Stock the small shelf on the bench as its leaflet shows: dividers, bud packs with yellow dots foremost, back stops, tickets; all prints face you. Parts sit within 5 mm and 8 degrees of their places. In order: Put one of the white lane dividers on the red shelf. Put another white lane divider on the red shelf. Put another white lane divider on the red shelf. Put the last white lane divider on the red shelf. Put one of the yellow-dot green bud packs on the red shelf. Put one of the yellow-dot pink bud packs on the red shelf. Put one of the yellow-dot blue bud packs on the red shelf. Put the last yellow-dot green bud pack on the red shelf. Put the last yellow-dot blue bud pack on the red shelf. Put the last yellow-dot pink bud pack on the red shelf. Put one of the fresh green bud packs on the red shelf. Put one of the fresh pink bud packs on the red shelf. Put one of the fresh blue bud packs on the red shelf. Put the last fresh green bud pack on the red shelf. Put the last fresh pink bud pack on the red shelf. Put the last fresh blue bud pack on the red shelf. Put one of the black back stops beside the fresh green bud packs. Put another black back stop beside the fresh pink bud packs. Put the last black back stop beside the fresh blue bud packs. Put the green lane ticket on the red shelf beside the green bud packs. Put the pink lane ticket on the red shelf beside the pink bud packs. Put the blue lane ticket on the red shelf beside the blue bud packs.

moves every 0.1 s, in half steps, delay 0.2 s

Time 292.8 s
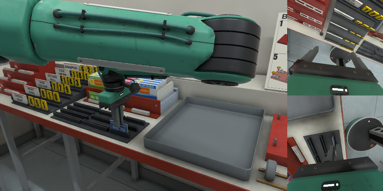C522 R474591408500600500447500415002e531517336 L355534499500600499594500466110e274516475

R500476498
R500456502
R502440508
R509444525e503486518
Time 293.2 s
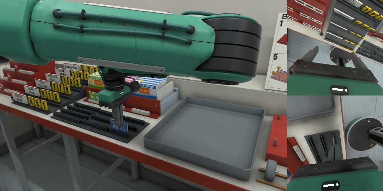C522 R474587408500600500447500415002e531515335 L356534499500600499594500466110e274516475

R522468549e503494536
R535488573
R542496590
R543496595
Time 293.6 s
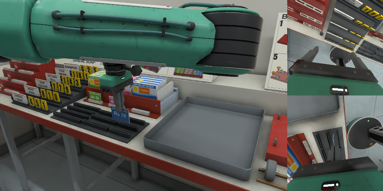C522 R478578416500600500447500415002e532514341 L355534498500600500594500466110e274516475

R543496594
R539498586
R533498575
R525498556502500500500
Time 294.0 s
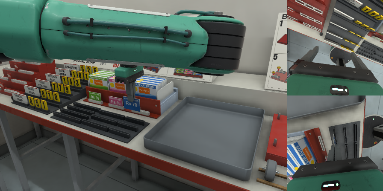C522 R487578436500600499447499415002e530518355 L356534499500600499594500466110e274516475

R517498535
R509504517
R503514506
R500522500
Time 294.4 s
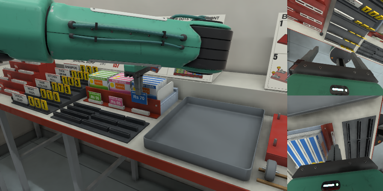C522 R492579447500600500447500415002e529519361 L356534499500600499594500466110e274516475

R498524498
R498518498
hold
R500500498
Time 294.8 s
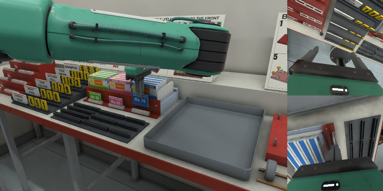C522 R492583447500600500447500415002e529521361 L355534499500600499594500466110e274516475

hold
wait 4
R498504498
R496510499500502500500
R496514501
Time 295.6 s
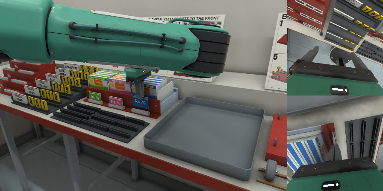C522 R492584447500600500447500415002e529521361 L355534499500600499594500466110e274516475

R498512500
R500512498
R500512498
R500514498
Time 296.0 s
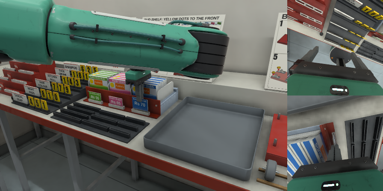C522 R492587447500600500446500416002e529522361 L355534499500600499594500466110e274516475

R498516498
hold
hold
R500498498
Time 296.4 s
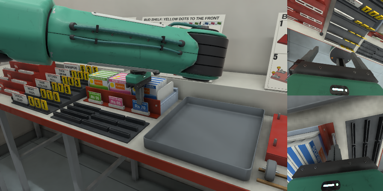C522 R492591447500600500446500416002e528523362 L355534499500600499594500466110e274516475

hold
R500498498500500500515
R498498498500500500508
hold
hold
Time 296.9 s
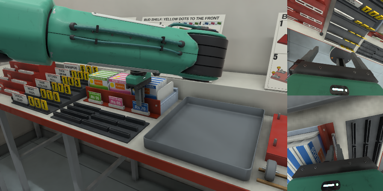C522 R492591447500600500446500416017e528523361 L355534499500600499594500466110e274516475

hold
hold
R500496498
R500480498
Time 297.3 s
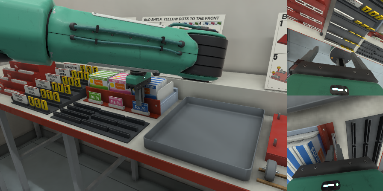C522 R492591447500600500446500416010e528523362 L355534499500600499594500466110e274516475

R500462498
R498446498
R498438498e505474503
R500436492
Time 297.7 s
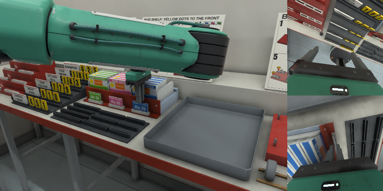C522 R492584447500600500446500416010e529521361 L356534499500600499594500466110e274516475

R503436485
R508440470
R511448461
R507466472
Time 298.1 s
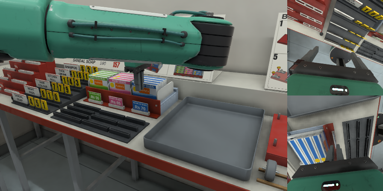C522 R493571444500600500446500416010e530516358 L355534499500600499594500466110e274516475

hold
R500498498
hold
R501498494500500500540
